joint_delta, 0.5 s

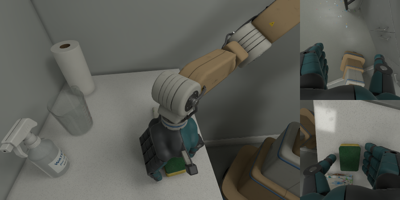R joints 30 31 69 -151 100 -147, 561 -430 35, -1 0 -100, 82 -57 -1, 91, tips 0 -60 181, 43 57 183, 14 57 184, -14 57 183, -43 57 183. L joints 48 13 57 15 -103 114, 652 242 90, 0 0 -100, 29 -96 0, 156, tips 0 97 180, 43 -93 183, 14 -93 183, -14 -93 183, -43 -93 183. Torso joints 684. Camera 766 -301 516, -51 -51 -70, -66 75 -6

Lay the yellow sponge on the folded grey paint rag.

R498499499498496499480t500511500i500488500m500488500r500488500l500488500 L500500499500500500500
